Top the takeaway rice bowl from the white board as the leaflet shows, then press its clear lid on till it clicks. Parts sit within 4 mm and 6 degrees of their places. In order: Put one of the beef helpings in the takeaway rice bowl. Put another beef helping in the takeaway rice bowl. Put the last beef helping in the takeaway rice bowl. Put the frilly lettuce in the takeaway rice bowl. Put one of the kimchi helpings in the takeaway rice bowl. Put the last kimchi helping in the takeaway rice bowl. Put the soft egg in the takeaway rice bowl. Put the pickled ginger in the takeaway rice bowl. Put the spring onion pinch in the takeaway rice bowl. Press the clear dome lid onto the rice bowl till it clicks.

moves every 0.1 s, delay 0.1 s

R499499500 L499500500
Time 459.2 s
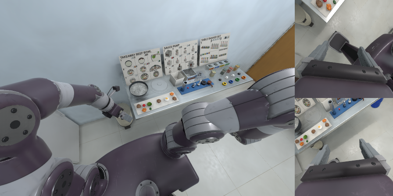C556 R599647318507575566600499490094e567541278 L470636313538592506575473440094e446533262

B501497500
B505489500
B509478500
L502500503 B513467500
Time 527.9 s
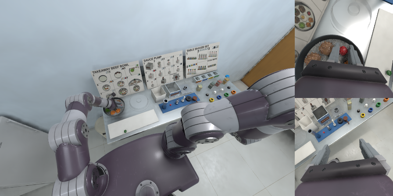C556 R599647318507575566600499490094e567541277 L445706369554578533552500415029e424604312

hold
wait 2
L499500499500500500504
hold
L500495499
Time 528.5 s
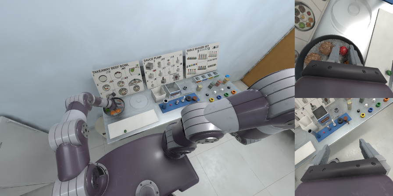C556 R599647318507575566600499490094e567541277 L444706369554578533552500415033e424605312

L500487499
L501481492
L504477481500499500500
L509481469500496500500
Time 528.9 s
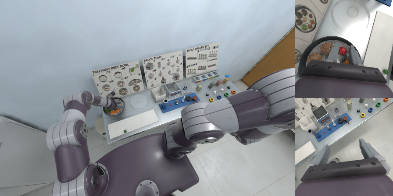C556 R599647318507575566600499490094e567541277 L445701368554578533552500415033e425600311

L512490457499494501500
L513498449498492501500
L513502447498492501500
L513505447498492501500
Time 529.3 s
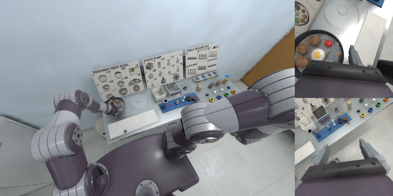C556 R599647318507575566600499490094e567541278 L450697349548579538561500421033e429586301

L513508446498492501500
L512510449499492501500e510500481
L510510454499493501500e509503485
L508512463499495500500
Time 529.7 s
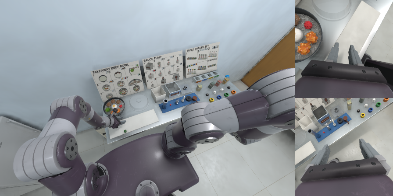C556 R599647318507575566600499490094e567541278 L455700328542580542571501429033e433585293

L506514475499497500500
L504514486
L502511495
L500507499
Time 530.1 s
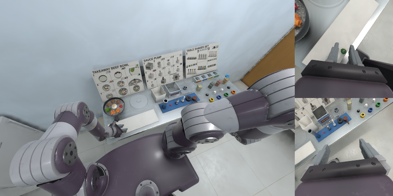C556 R599647318507575566600499490094e567541278 L458705319540581543573500432033e434589292

L500504500
L500503499
hold
hold
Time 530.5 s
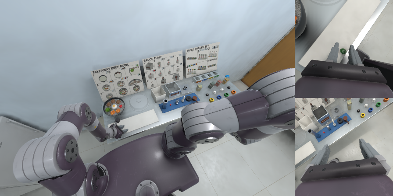C556 R599647318507575566600499490094e567541278 L458708318540581543573500432033e435592292

L499499500
hold
L499503500
L500509499
L501513499
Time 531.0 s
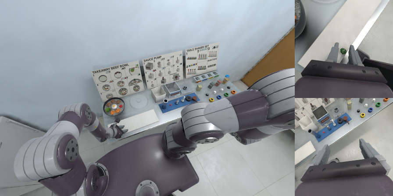C556 R599647318507575566600499490094e567541278 L458709319540581543573500432033e434592292

L501514500
L500512500
L499509500
L499505499
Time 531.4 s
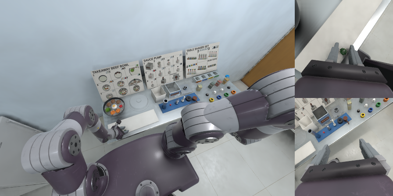C556 R599647318507575566600499490094e567541278 L459715318540581543573500432033e435599293

hold
hold
hold
L500500500500500500497
L499500500500500500496
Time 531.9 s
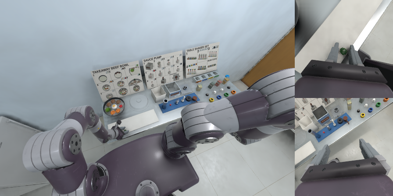C556 R599647318507575566600499490094e567541278 L459716318540581543573500432033e435600294

L499499500500500500497
hold
L500500499500500500497
L499500499
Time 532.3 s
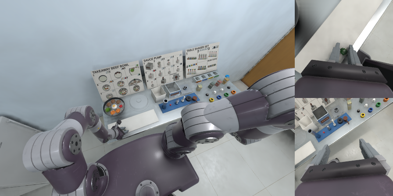C556 R599647318507575566600499490094e567541278 L459716318540581543573500432024e435600294

L499499500500500500497
L499499500
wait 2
L499496499
L499489499
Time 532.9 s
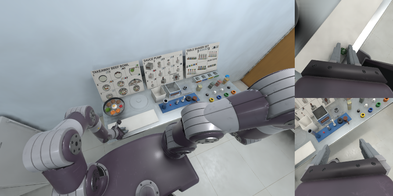C556 R599647318507575566600499490094e567541278 L459715318540581543573500432023e435600294

L497481503
L493474512
L488473524500498500500
L483476535500496500500
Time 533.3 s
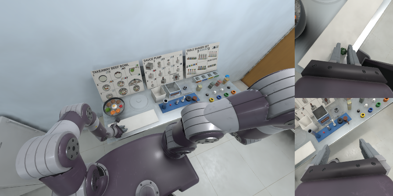C556 R599647318507575566600499490094e567541278 L457708321540581543573500432023e434592293

L479480541500495499500
L477482543500495499500
L476485544500495500500
L476489545501495501500
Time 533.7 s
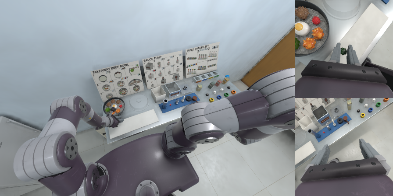C556 R599647318507575566600499490094e567541278 L449699337537581545578499437023e431585296

L476493545501495501500
L474496546500494500500
L473497546500494500500
L475497546501494500500
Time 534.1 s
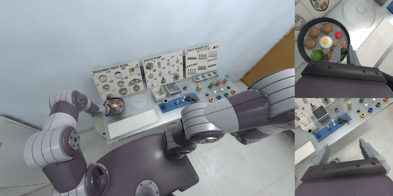C556 R599647318507575566600499490094e567541278 L439696357534581548582500443023e427586303

L477497544501495500500
L480498539501496501500
L483500531501497501500
L487504523
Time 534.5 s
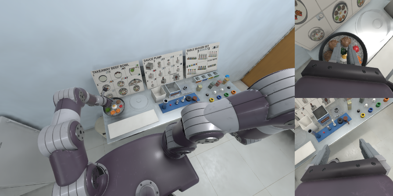C556 R599647318507575566600499490094e567541277 L429695376530581550586500449023e423591309

L491507513
L496507505
L499505501
L501503500
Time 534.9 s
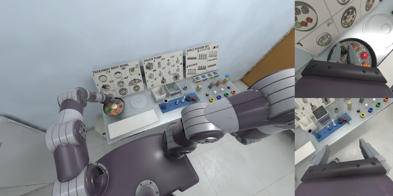C556 R599647318507575566600499490094e567541277 L425698383529581551587500450023e422597312

L501502499
L500501499
hold
hold
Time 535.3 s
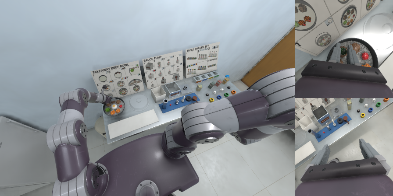C556 R599647318507575566600499490094e567541277 L425699383529581551587500450023e422599312

hold
L499502498
L499505497
L500505497
L500503498
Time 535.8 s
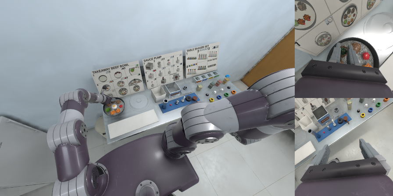C556 R599647318507575566600499490094e567541277 L425701383529581551587500450023e421600312

hold
hold
hold
L499499499500500500517
hold
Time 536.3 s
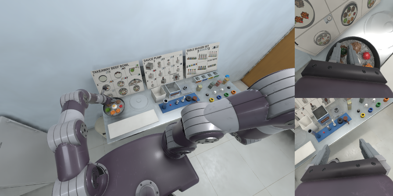C556 R599647318507575566600499490094e567541277 L425702383529581551587500450023e421600312

hold
hold
L500495499
L500487499
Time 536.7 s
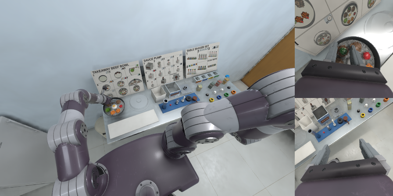C556 R599647318507575566600499490094e567541277 L425701383529581551587500450040e421600312

L507486499
L522491499500502500500
L536496499500504500500
L546497500499506500500
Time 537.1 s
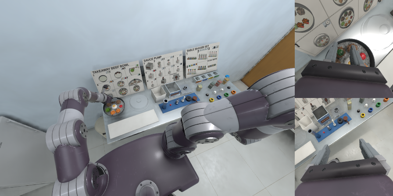C556 R599647318507575566600499490094e567541278 L429697383529581551586500449040e424596312

L551498500499507500500
L551499500500508500500
L550500499500508500500
L549500499499508499500
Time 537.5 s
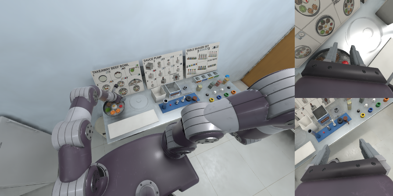C556 R599647318507575566600499490094e567541277 L453697383534582546580501440040e439595315

L546500500500507499500
L542501499500506500500
L536502498500504500500
L527502500
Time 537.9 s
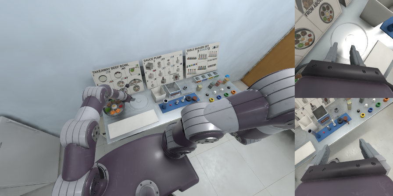C556 R599647318507575566600499490094e566541277 L470698383538582542574500433040e447596316

L516504500500501499500
L506506499
L501505499
L499504499
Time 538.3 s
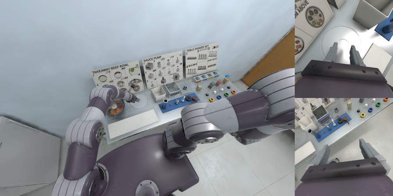C556 R599647318507575566600499490094e566541277 L478700384539582541573500431040e451598316

hold
L499500499
hold
hold
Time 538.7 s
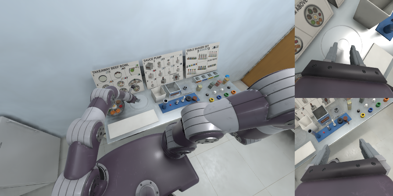C556 R599647318507575566600499490094e566541277 L478701384540582541573499431040e452600316

L499499498500500500524
hold
hold
hold
L502501502
